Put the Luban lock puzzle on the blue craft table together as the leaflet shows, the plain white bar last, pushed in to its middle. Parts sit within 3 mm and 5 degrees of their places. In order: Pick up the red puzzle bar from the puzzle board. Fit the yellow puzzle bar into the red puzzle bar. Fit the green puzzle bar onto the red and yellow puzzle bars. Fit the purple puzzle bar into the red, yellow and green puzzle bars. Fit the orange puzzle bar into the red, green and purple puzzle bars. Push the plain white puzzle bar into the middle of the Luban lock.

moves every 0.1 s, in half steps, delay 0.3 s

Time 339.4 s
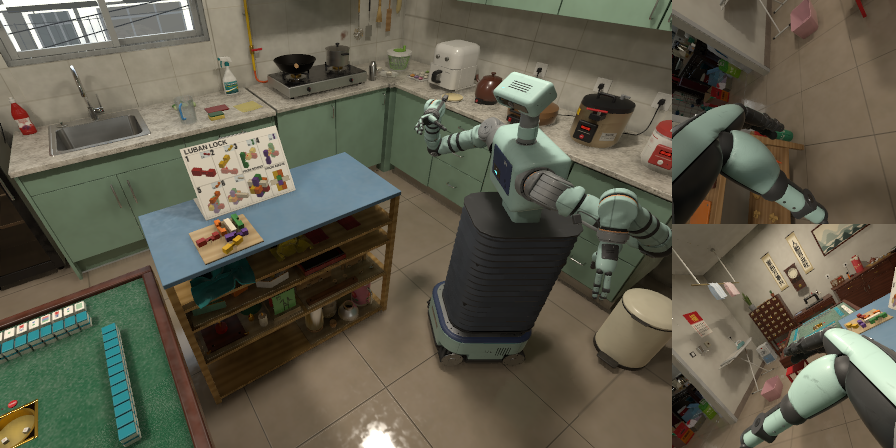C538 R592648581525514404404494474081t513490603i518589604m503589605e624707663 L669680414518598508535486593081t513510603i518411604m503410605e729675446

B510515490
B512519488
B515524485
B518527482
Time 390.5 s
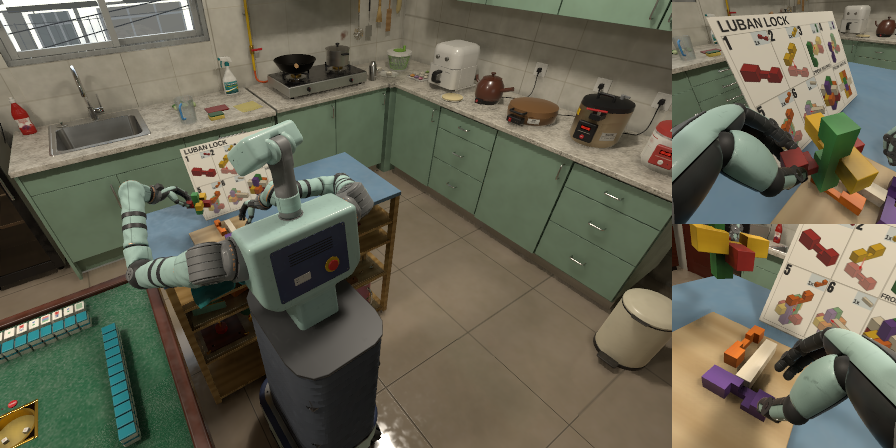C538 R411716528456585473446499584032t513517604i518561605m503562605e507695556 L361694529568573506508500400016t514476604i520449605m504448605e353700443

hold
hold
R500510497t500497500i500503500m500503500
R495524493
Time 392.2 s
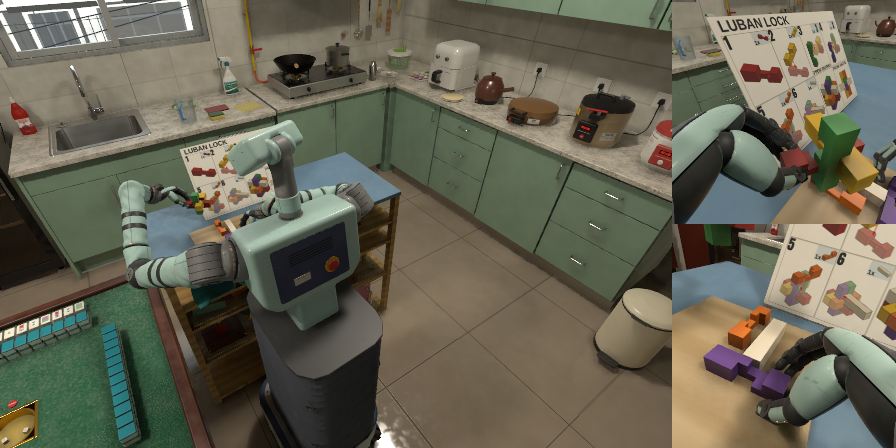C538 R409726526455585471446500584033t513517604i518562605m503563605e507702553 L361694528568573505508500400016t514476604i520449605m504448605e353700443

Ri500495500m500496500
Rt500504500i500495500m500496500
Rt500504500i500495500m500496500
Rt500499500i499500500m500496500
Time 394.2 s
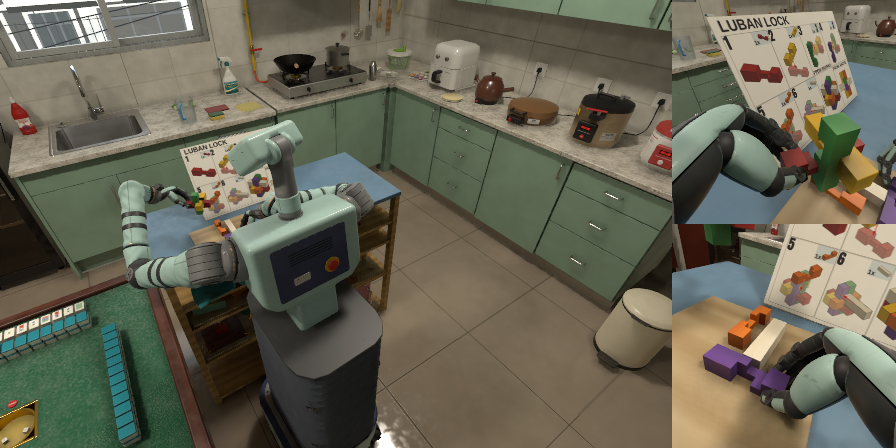C538 R409726526455585471447500584016t514525604i519553605m504554605e507702553 L361694529568573506508500400016t514476604i520449605m504448605e353700443

R501484498
R501468498503498500500
R495452503508494497500
R485438508518490491500e463442521
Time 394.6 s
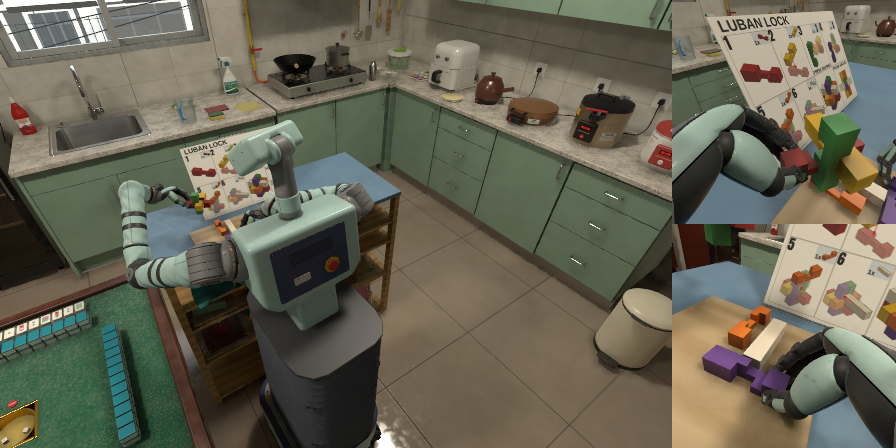C538 R409726526455585471447500584016t513525604i519553605m504554605e507702553 L361694528568573505508500400016t514476604i520449605m504448605e353700443

R473434516530484486500
R464436524538478483500
R461442530541476480500
R460446534541476480500
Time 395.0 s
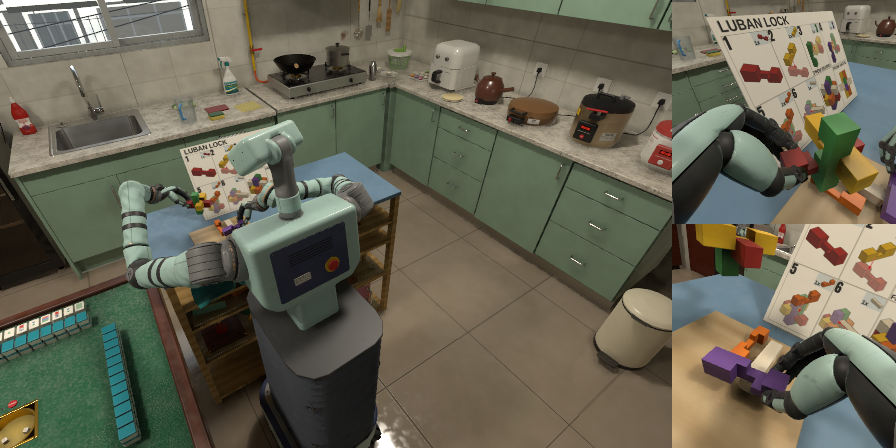C538 R406713529463591480440492579016t513525604i519553605m504554605e499690557 L361694529568573506508500400016t514476604i520449605m504448605e353700443

R459450539542476481500
R459456539541476483500
R458460540541476483500
R458462540542476481500
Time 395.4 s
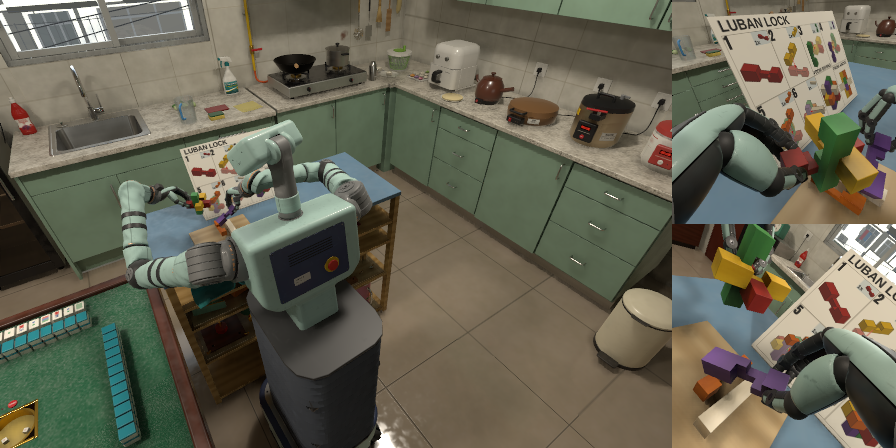C538 R397702537479598505424481562016t513525604i519553605m504554605e488676558 L361694528568573505508500400016t514476604i520449605m504448605e353700443

R459464536542478481500
R459466533543476484500
R460468526543476484500
R459468520542476481500
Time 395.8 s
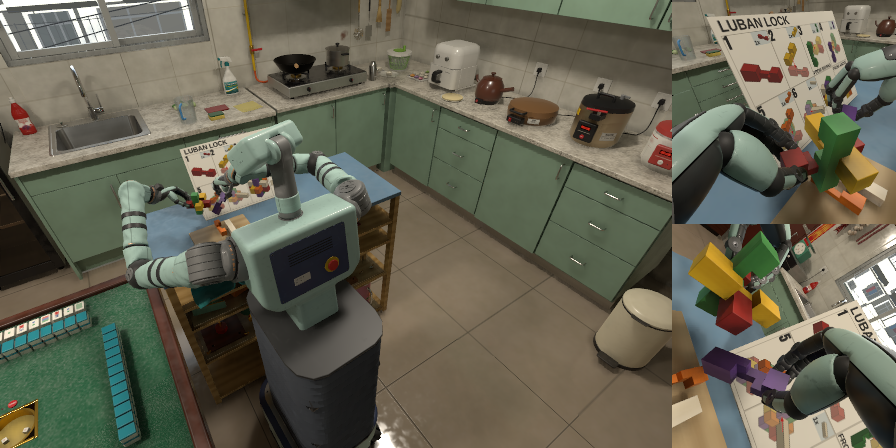C538 R387694547491594533411477541016t513525604i519553605m504554605e479667555 L361694528568573505508500400016t514476604i520449605m504448605e353700443

R460468510542476481500
R462466499541476483500
R465464486541476483500
R467462474541476483500
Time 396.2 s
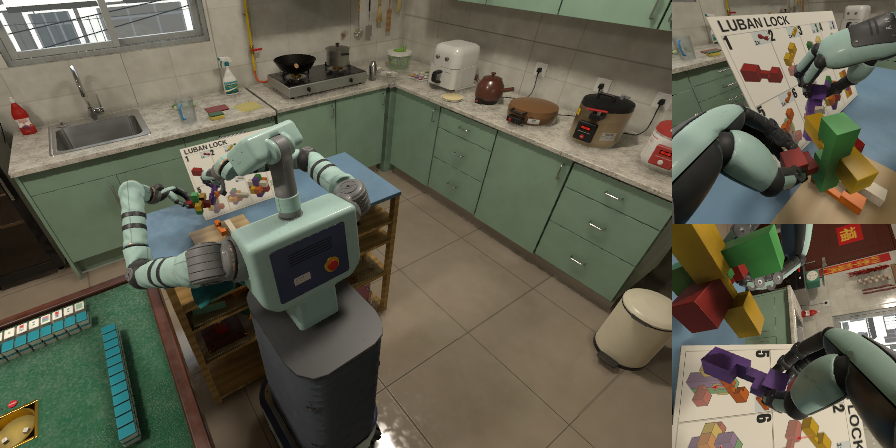C538 R378687553496580560403482517016t513525604i519553605m504554605e471661551 L361694528568573505508500400016t514476604i520449605m504448605e353700443

R472462465537478484500
R479466463530484486500
R490478475519490493500e486480483
R499490489
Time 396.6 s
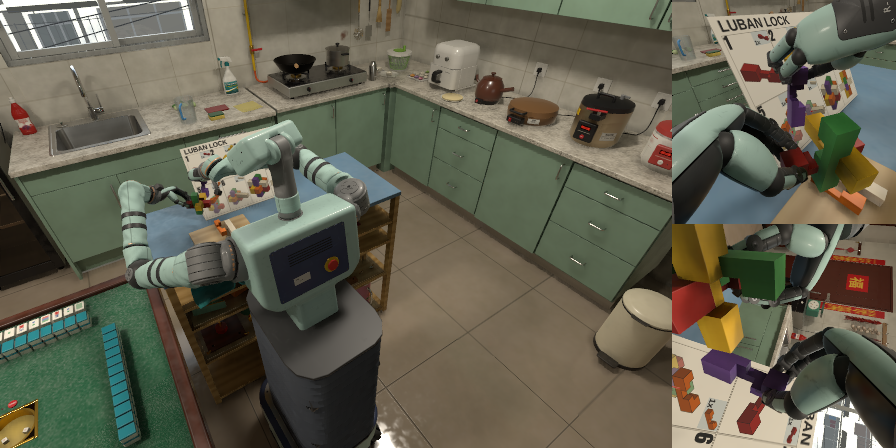C538 R370680550494562578400493497016t513525604i519553605m504554605e465656546 L361694528568573505508500400016t514476604i520449605m504448605e353700443

hold
hold
R503496500
hold
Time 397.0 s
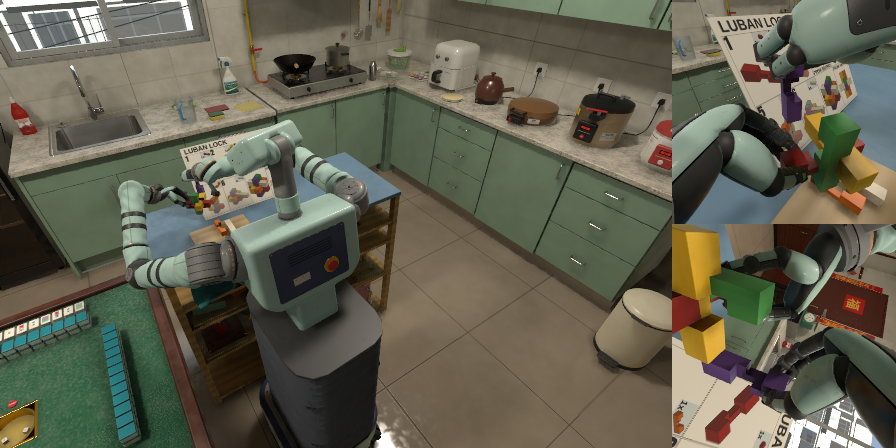C538 R367676546491553584400499491016t513525604i519553605m504554605e461652542 L361694528568573506508500400016t514476604i520449605m504448605e353700443

R504498498
R505510494
R506522490499500502500
R506528487497500503500
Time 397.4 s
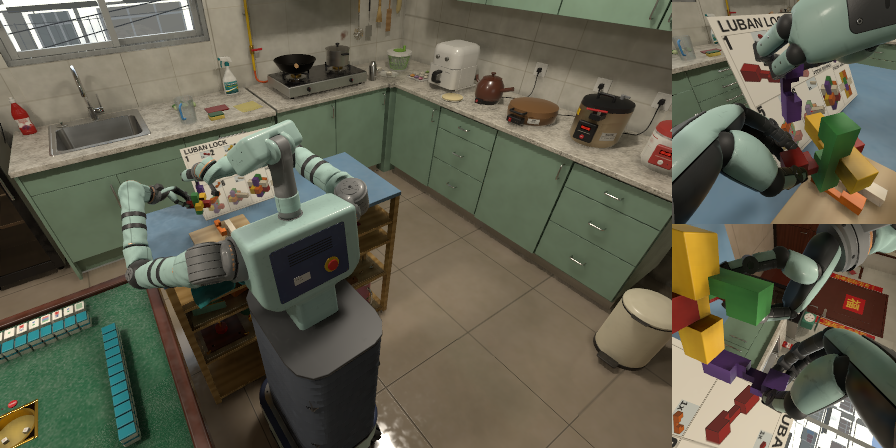C538 R367677546491553584400498491016t513525604i519553605m504554605e461652542 L361694528568573506508500400016t514476604i520449605m504448605e353700443

R507530485499500504500
R509520487
R509506487
R507498485
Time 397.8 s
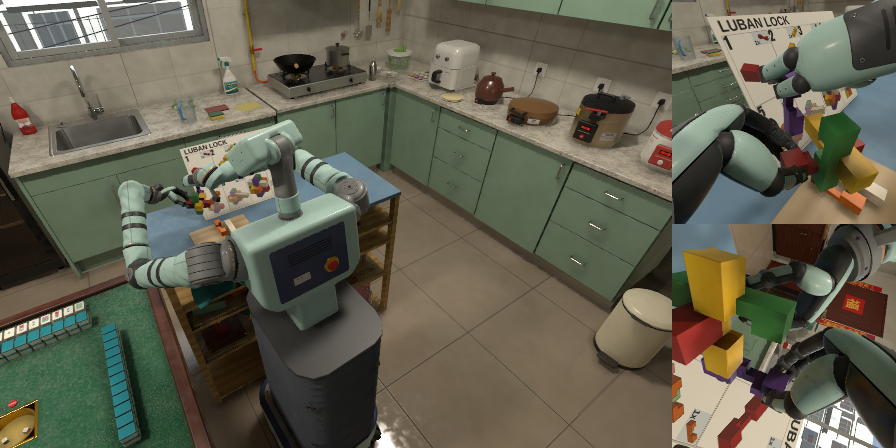C538 R368683543490554584401497491016t513525604i519553605m504554605e461656542 L361694528568573506508500400016t514476604i520449605m504448605e353700443

R506496484
R505496485
R505494488
R505494485
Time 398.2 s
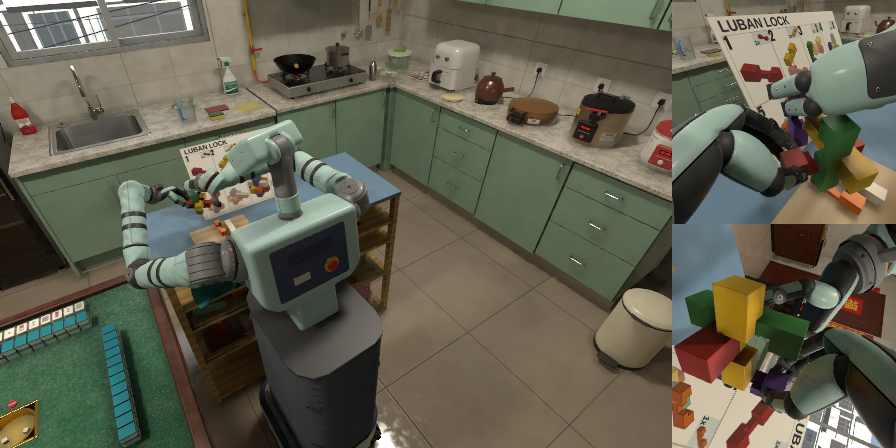C538 R369684540490554584401496491016t513525604i519553605m504554605e461657542 L361694528568573506508500400016t514476604i520449605m504448605e353700443

R506496484
R507496482
R507498482498500499500
R506498484497502500500
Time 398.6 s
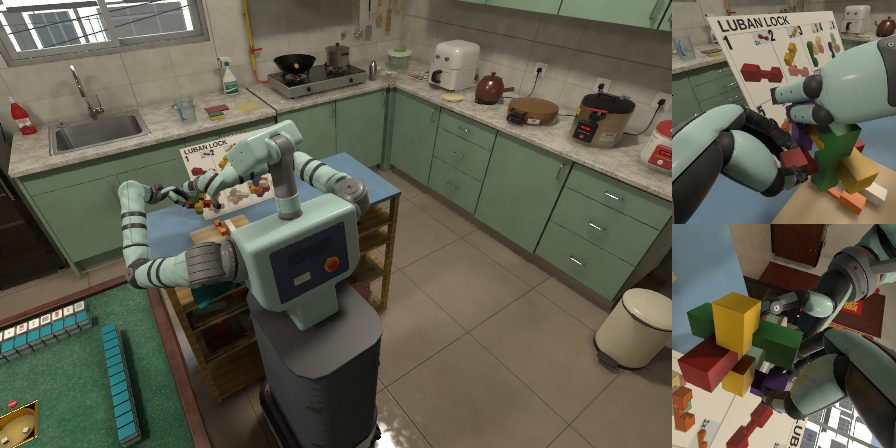C538 R369684537490554584401496491016t513525604i519553605m504554605e460657541 L361694528568573506508500400016t514476604i520449605m504448605e353700443

R506496487
R505496491
hold
hold
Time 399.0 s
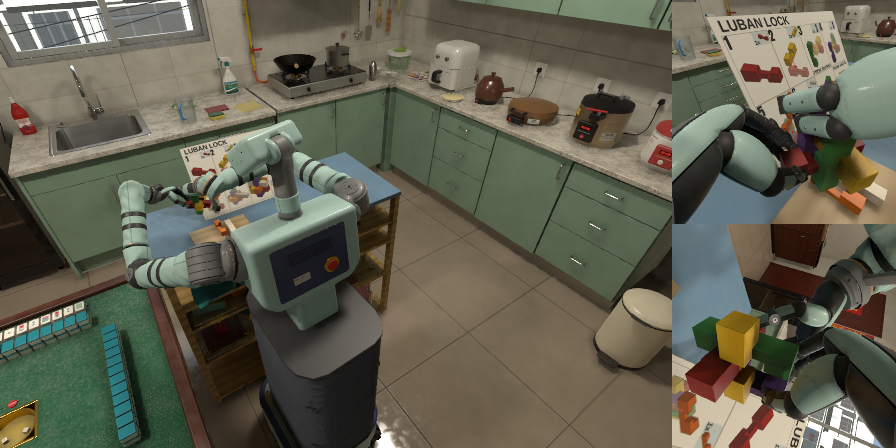C538 R370684534491555583400496491016t513525604i519553605m504554605e459657540 L361694528568573506508500400016t514476604i520449605m504448605e353700443

R503498497
hold
R502496494501500498500
R503496490
R505496488
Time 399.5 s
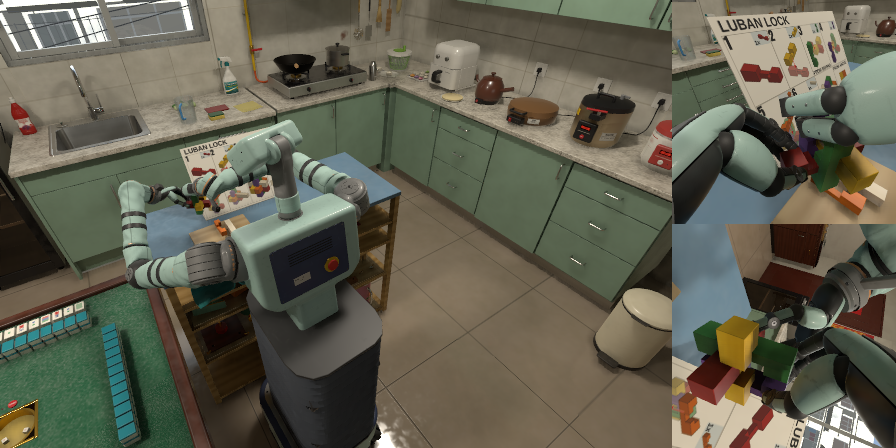C538 R370684533491555583400496491016t513525604i519553605m504554605e458657540 L361694528568573506508500400016t514476604i520449605m504448605e353700443

R505496488
R503496490499500502500
R505496491497498500500
R504496495496498499500
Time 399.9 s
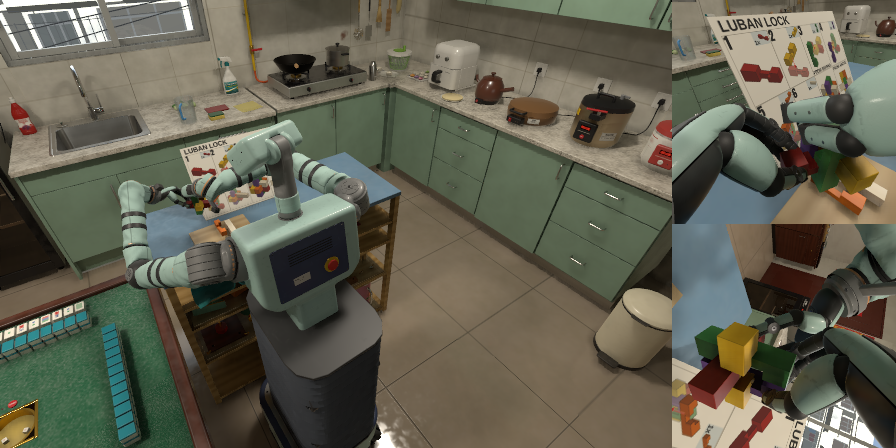C538 R370684531491554583400497491016t513525604i519553605m504554605e457657539 L361694528568573506508500400016t513476604i520449605m504448605e353700443

R503496500493500499500
R503496503
R504496501497500500500
R503496500497500500500
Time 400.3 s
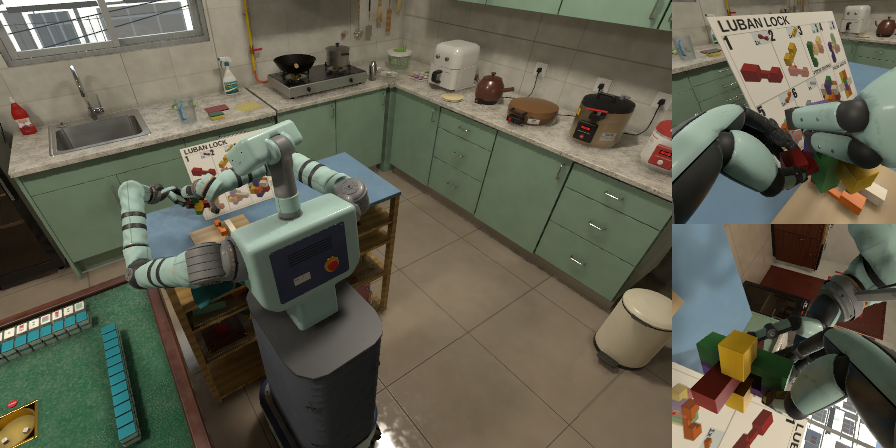C538 R370684530491557582400497491016t513525604i519553605m504554605e458657539 L361694528568573506508500400016t513476604i520449605m504448605e353700443

hold
R504498498
hold
hold
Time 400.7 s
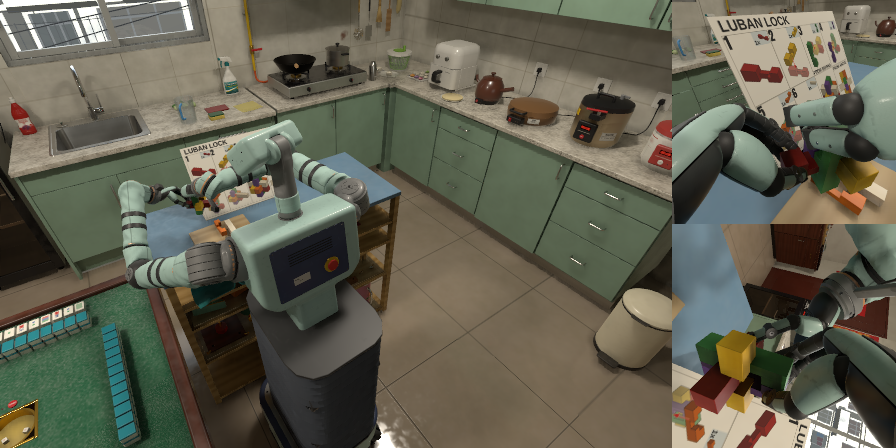C538 R370684530491559580400497491016t513525604i519553605m504554605e458657539 L361694528568573506508500400016t513476604i520449605m504448605e353700443

Rt503518494i499487495m500494498
R503496497t501506498i500495498m500498499
R504496495t500499500i500501500m500501500
R504496495t500499500
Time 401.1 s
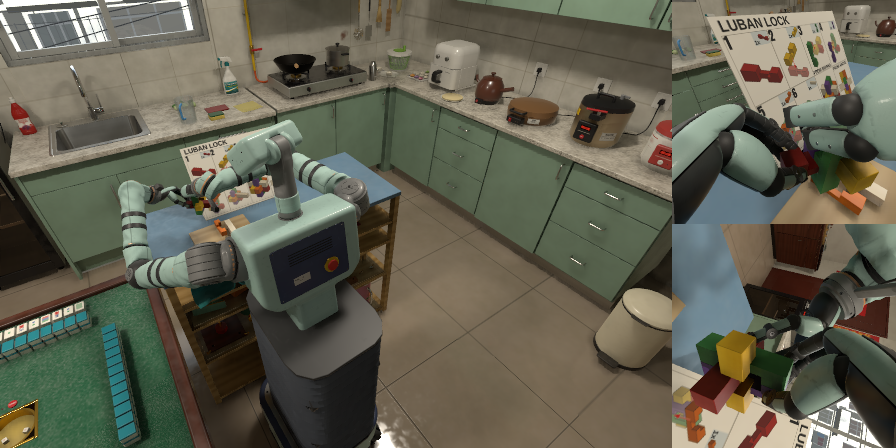C538 R370684530491559580400497491016t513525604i519553605m504554605e458657539 L361694528568573505508500400016t513476604i520449605m504448605e353700443

Rt500499500i500502500m500502500
R504496498t500499500i500502500m500503500
Rt500495500i500506500m500506500
Rt500494500i499506500
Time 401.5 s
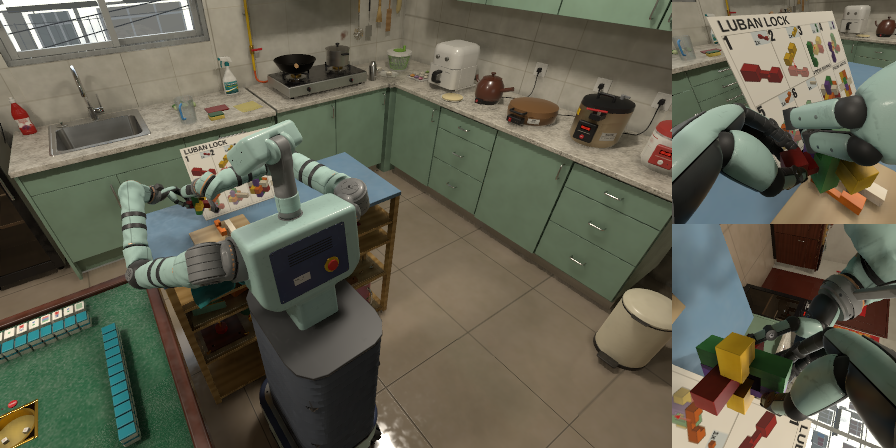C538 R370684530491559580400497491021t513522604i519555605m504556605e458657539 L361694528568573506508500400016t513476604i520449605m504448605e353700443

Rt500496500
R504496498
R505494494
R506488487
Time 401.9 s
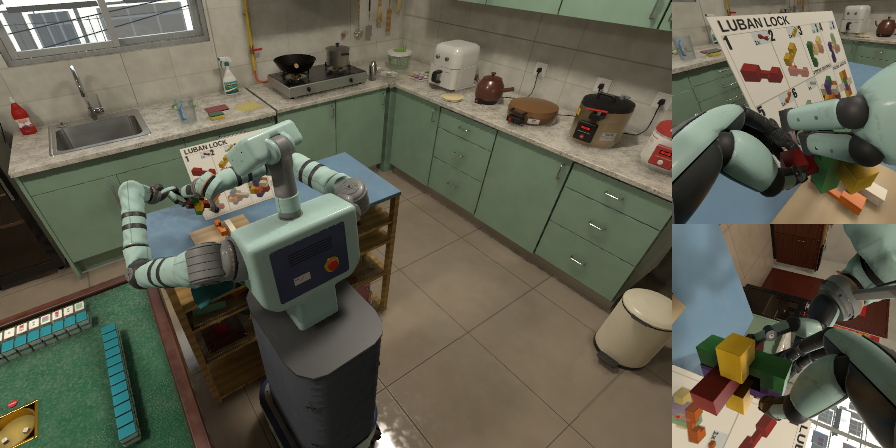C538 R370684530491559580400497491031t513518604i518561605m504561605e458657539 L361694528568573506508500400016t513476604i520449605m504448605e353700443

R505478475
R507470467499502502500e489480485
R518458473490506505500e498472493
R528448489482510509500e510476506
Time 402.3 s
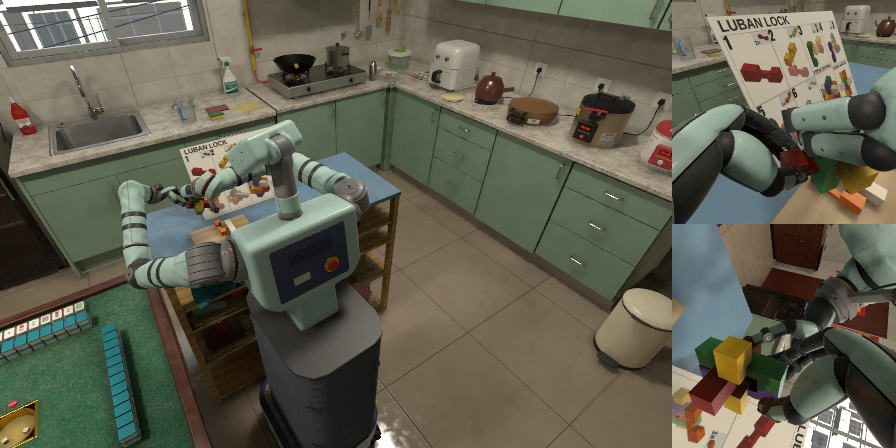C538 R370682527491559580400497491032t513517604i518562605m504562605e457656538 L361694529568573505508500400016t513476604i520449605m504448605e353700443

R538452511470516514500
R543462529462522517500
R544482538458524519500
R541504538458524519500
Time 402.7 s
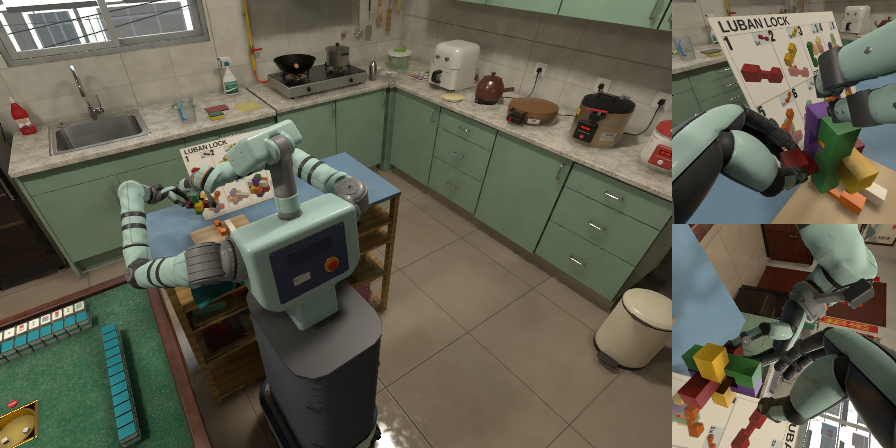C538 R375673524492569572401489499032t513517604i518562605m504562605e459650539 L361694528568573506508500400016t513476604i520449605m504448605e353699443

R537524534458524519500
R534538531458524519500
R531552529458524519500
R528562526458524519500
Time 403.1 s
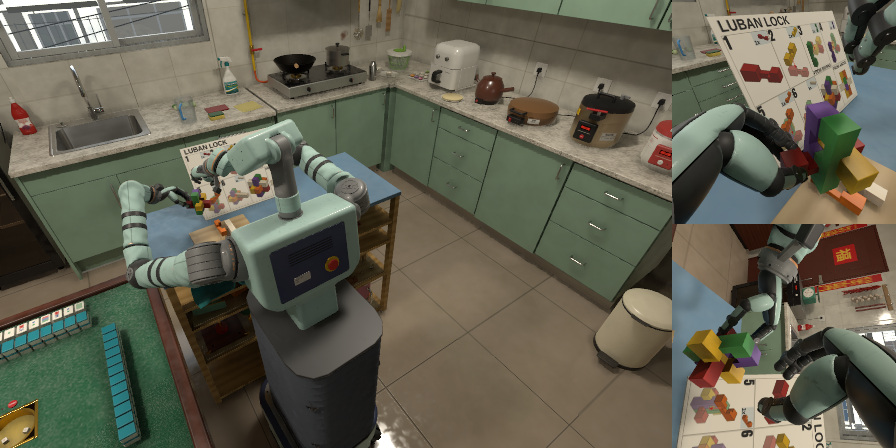C538 R383673531492585551404479519032t513517604i518562605m504562605e466652546 L361694529568573506508500400016t513476604i520449605m504448605e353700443

R522568524458524519500
R517572520458524519500
R512574513458524519500
R511574509458524519500
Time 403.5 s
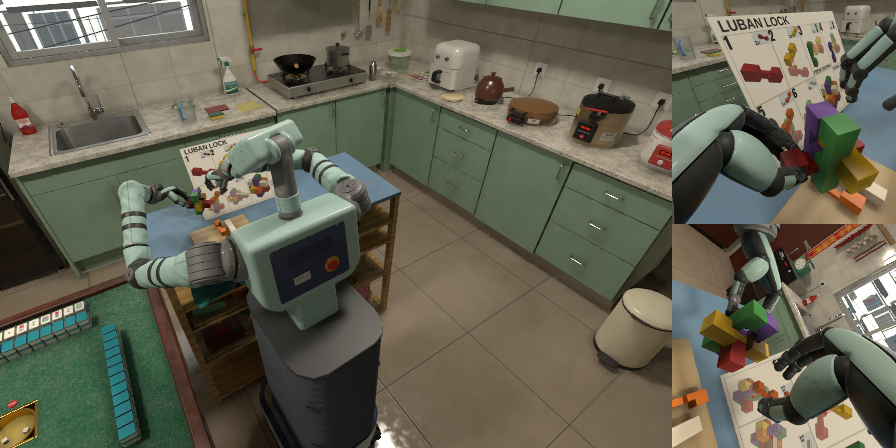C538 R389688537484597520415476547032t513517604i518562605m504562605e479668555 L361694528568573506508500400016t513476604i520449605m504448605e353700443

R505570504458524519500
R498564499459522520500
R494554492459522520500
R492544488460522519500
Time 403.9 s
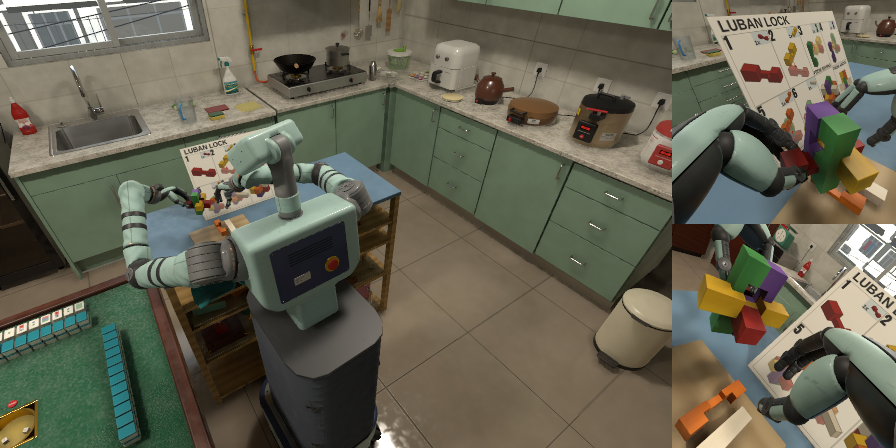C538 R390705538471595492429484568032t513517604i518562605m504562605e486684555 L361694528568573506508500400016t513476604i520449605m504448605e353700443

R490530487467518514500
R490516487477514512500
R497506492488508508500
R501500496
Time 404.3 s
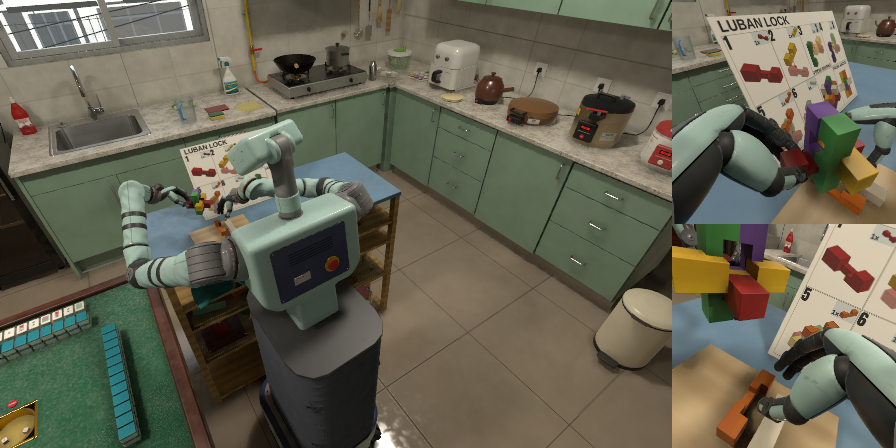C538 R387715535456585471442497581032t513517604i518562605m504562605e489697551 L361694528568573505508500400016t513476604i520449605m504448605e353700443

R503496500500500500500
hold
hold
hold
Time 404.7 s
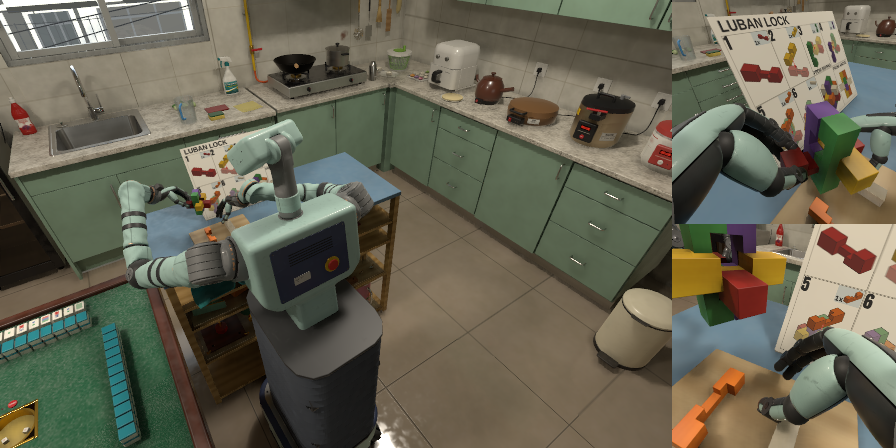C538 R386716534452582468445500583032t513517604i518562605m504562605e490699550 L361694528568573506508500400016t513476604i520449605m504448605e353699443

R509492484506490500500
R514486468513480498500
R520484454520468496500
R524482444522458495500e501474517
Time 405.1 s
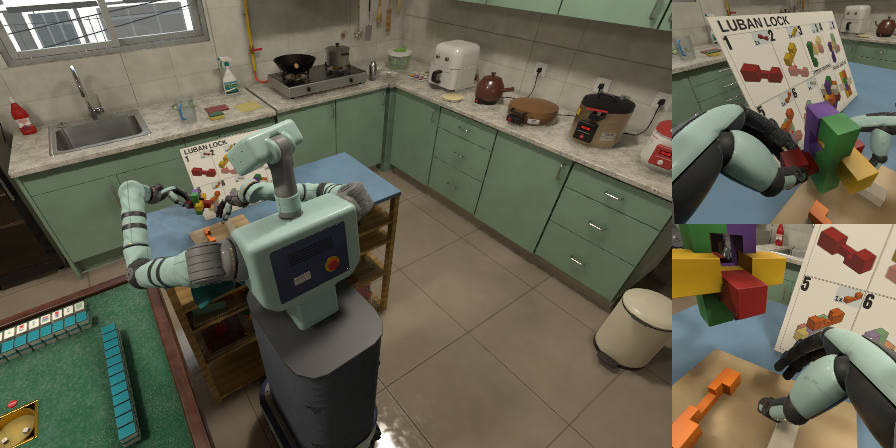C538 R386716533453582468442499582032t513517604i518562605m504562605e490699550 L361694528568573505508500400016t513476604i520449605m504448605e353700443

R520486443525456495500
R514490449526454494500
R508492454526454494500
R504496459525454495500
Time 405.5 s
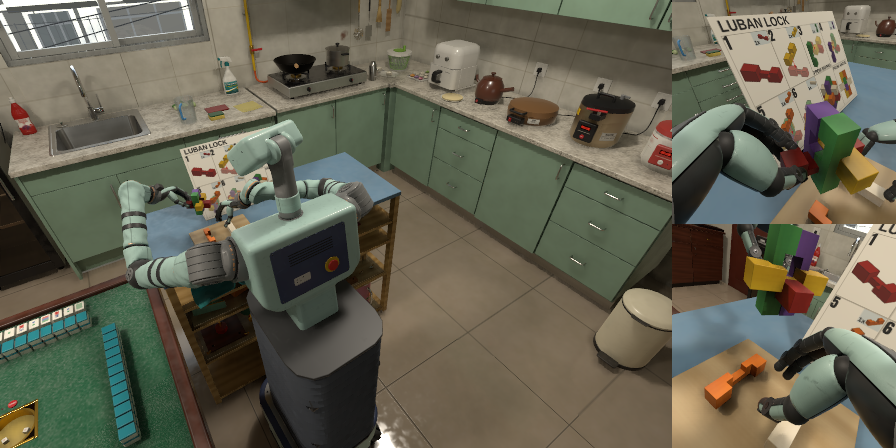C538 R391713522465589471422489561032t513517604i518562605m504562605e490695553 L361695528568573505508500400016t513476604i520449605m504448605e353700443

R500500466524454494500
R496502471524454494500
R492502475525456495500
R488502480526456494500
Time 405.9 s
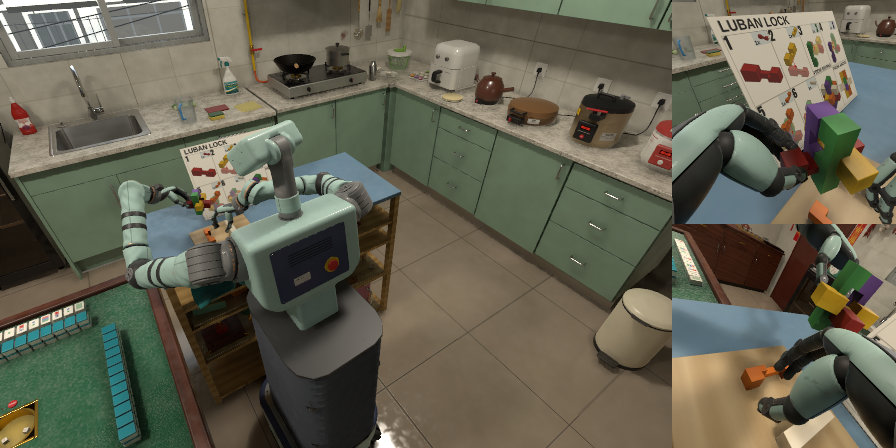C538 R392713513478595480405484528032t513517604i518562605m504562605e486689554 L361694528568573506508500400016t513476604i520449605m504448605e353700443

R485502487526454494500
R482502490525454495500
R481500494525454495500
R479500500525456495500
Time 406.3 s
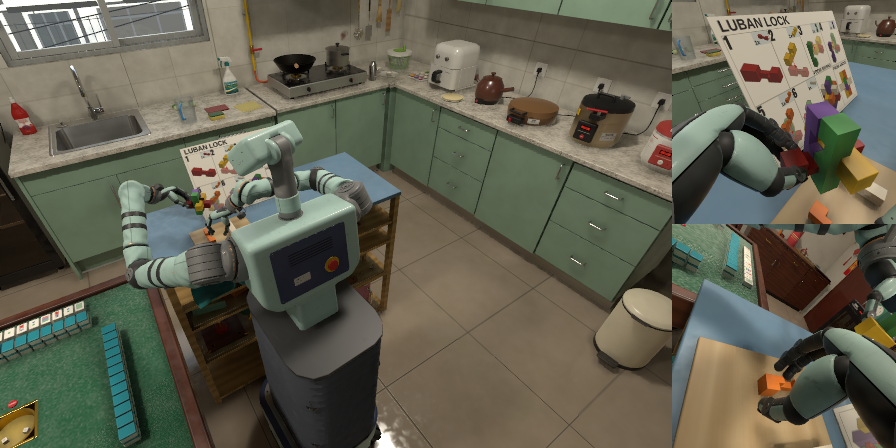C538 R389715510487599493401487491032t513517604i518562605m504562605e480683553 L361694528568573505508500400016t513476604i520449605m504448605e353700443

R479498503524458497500
R480496504521462497500
R488494505515476497500
R495496503508488499500
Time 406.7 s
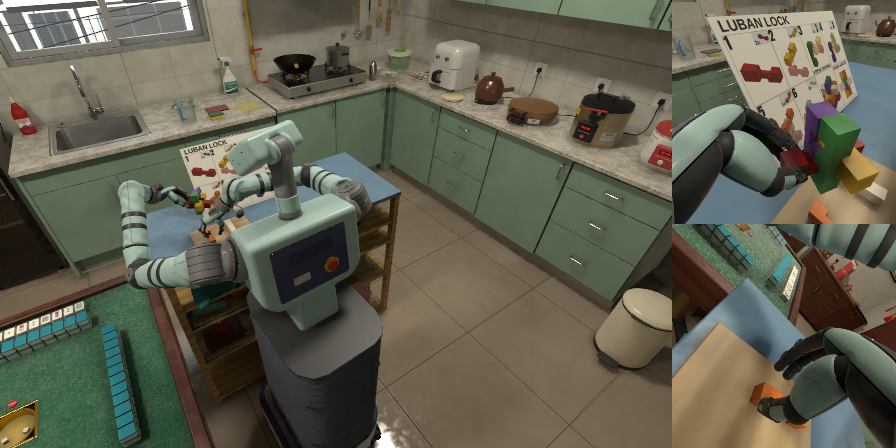C538 R384716510491599508410495457032t513517604i518562605m504562605e473678550 L361694528568573505508500400016t513476604i520449605m504448605e353700443

hold
hold
hold
R504510501t500497500i499503500m500503500
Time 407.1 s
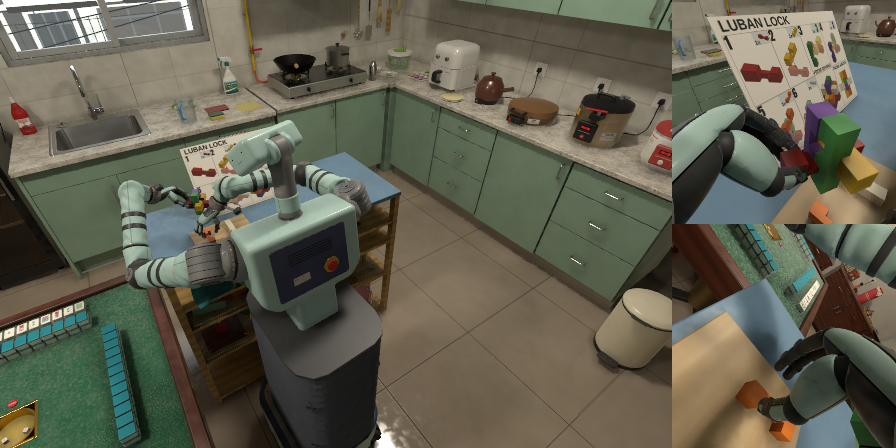C538 R381716511491598514416500446032t513517604i518562605m504562605e470676549 L361694528568573506508500400016t513476604i520449605m504448605e353700443

R503524503
R500532503i500502500
R500532503
R502526501502500501500
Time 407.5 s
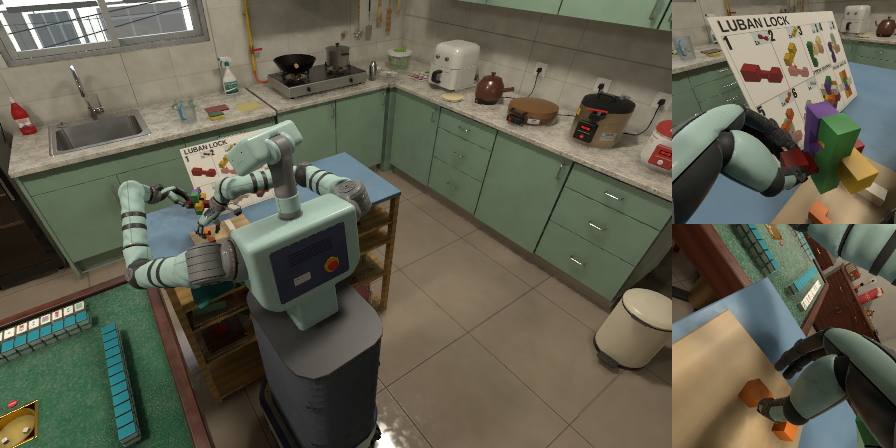C538 R381718511491598515416500446036t512515604i518564605m504564605e471678549 L361694528568573506508500400016t513476604i520449605m504448605e353700443

R503518500
R503510500
hold
hold
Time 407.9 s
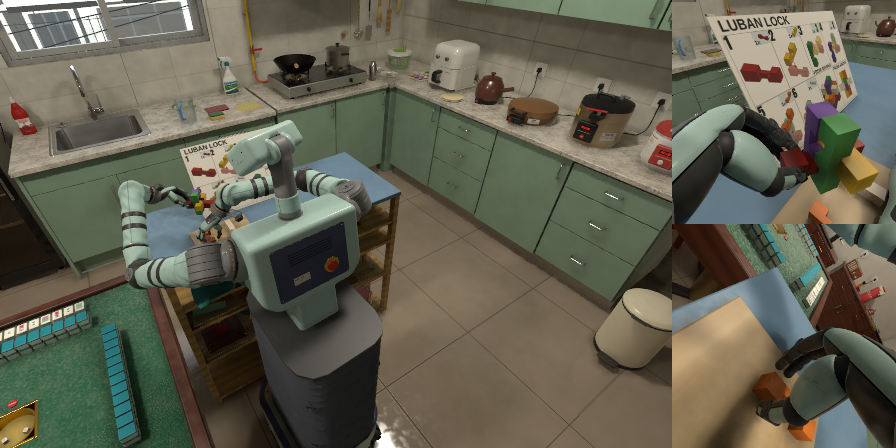C538 R381725512490598515416500446037t512514604i518564605m504565605e471682548 L361694528568573506508500400016t513476604i520449605m504448605e353700443

hold
Rt500505500i500495500m500495500
hold
Rt500505500i500495500m500495500
Rt500504500i500495500m500495500
Rt500504500i500495500m500495500
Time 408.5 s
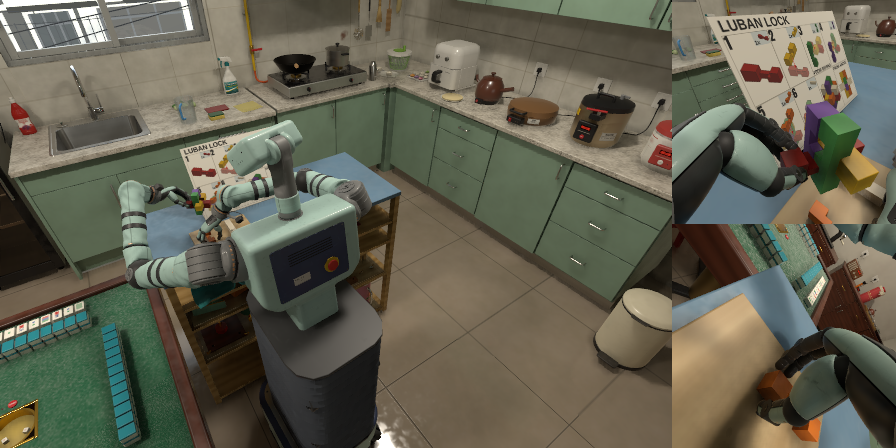C538 R381726512490598515416500446033t512517604i518562605m504562605e471683548 L361694528568573506508500400016t513476604i520449605m504448605e353700443

Ri500495500m500495500
Rt500504500i500494500m500495500
Rt500504500i500494500m500495500
Rt500501500i500498500m499500500
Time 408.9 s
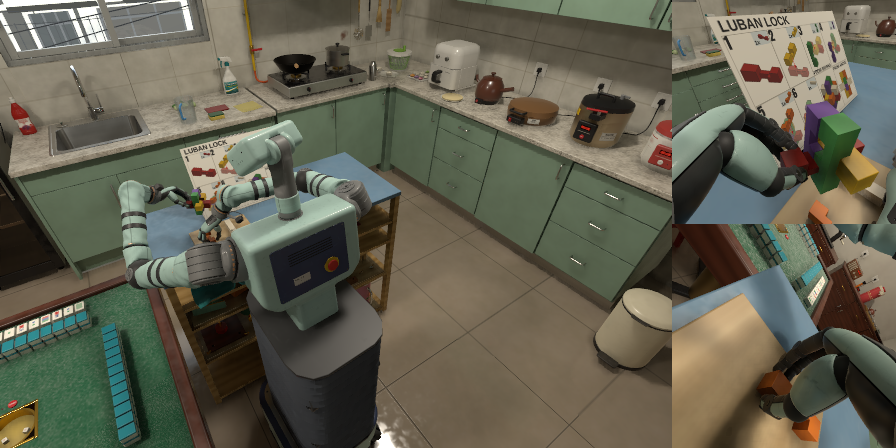C538 R381726512490598515416500446022t513522604i518556605m504556605e471683548 L361694528568573506508500400016t513476604i520449605m504448605e353700443

Rt501514496i499491497m500497498
Rt503527489i499484492m500493496
Rt504535483i499478489m500489495
Rt505533484
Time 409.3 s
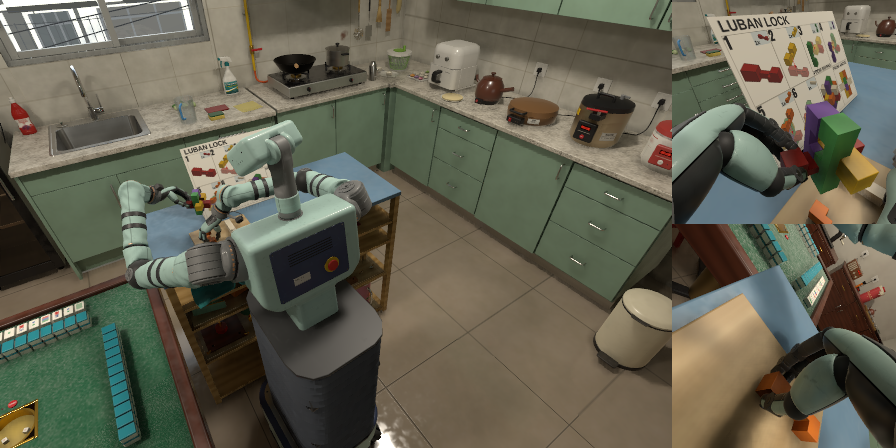C538 R381725512490598515416500446019t512522605i518553606m503554606e471683548 L361694528568573506508500400016t513476604i520449605m504448605e353700443

Rt506532485
Rt506531485
hold
Rt502531485m501492496
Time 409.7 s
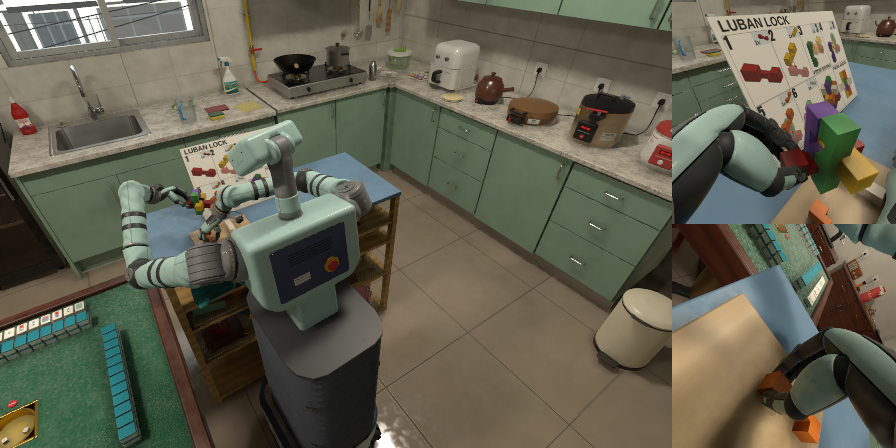C538 R381726512490598515416500446015t513525604i515553605m503553605e471683548 L361694528568573506508500400016t513476604i520449605m504448605e353700443

Rt498531485
Rt496531485m501493497
hold
hold
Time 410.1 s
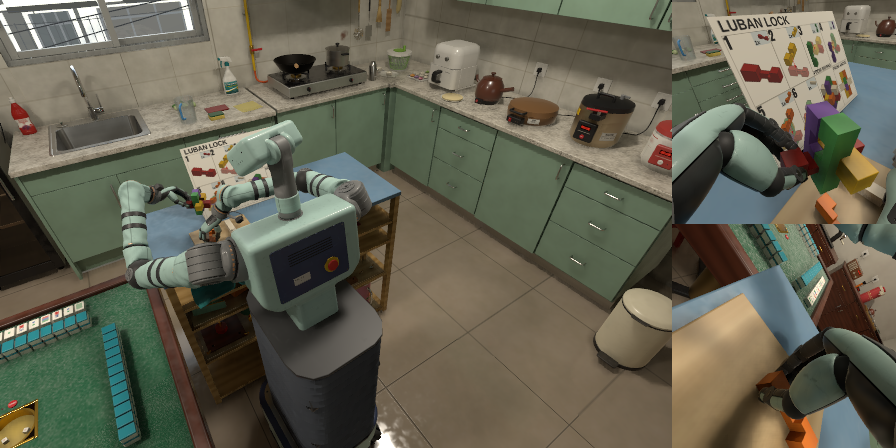C538 R381726512490598515416500446014t517525604i514553605m503551604e471683548 L361694528568573506508500400016t513476604i520449605m504448605e353700443

hold
hold
R503484500
R507468501
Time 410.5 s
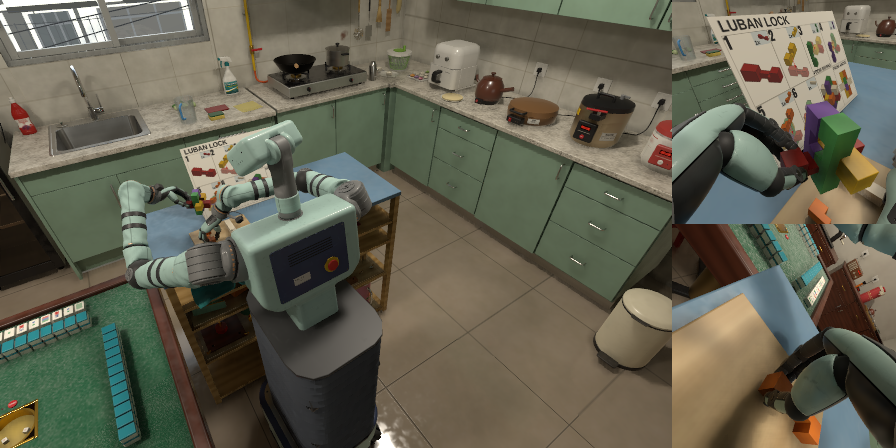C538 R381726512490598515416500446016t509525604i514553605m503554605e471683548 L361694528568573506508500400016t513476604i520449605m504448605e353700443

R525454505502508501500 L501500498
R544446514502518501500 L500504497
R557434522503528500500 L500512497
R559422527503538500500 L498520496
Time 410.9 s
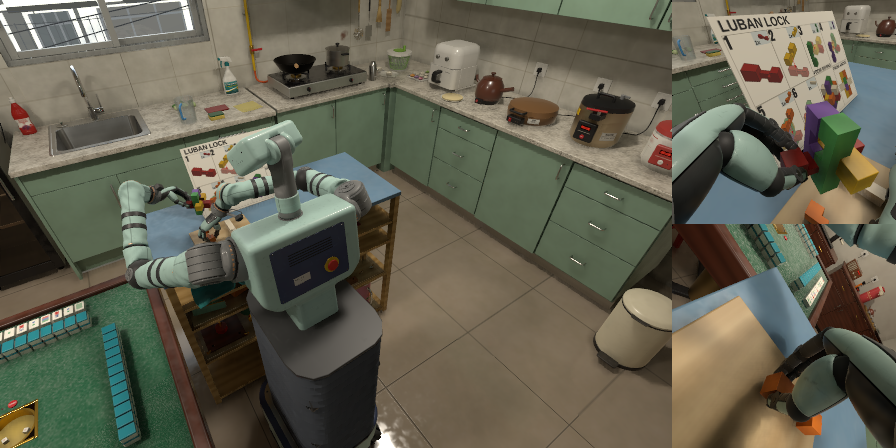C538 R382721512490598515416500446016t507526603i515553605m503555605e473679550 L361695528568573506508500400016t513476604i520449605m504448605e353700443

R533408526503540500500 L495522496500498500500
R497400519500538500500 L494524495
R461402509497532497500 L492524494
R434412504494524498500 L494524495501500498500
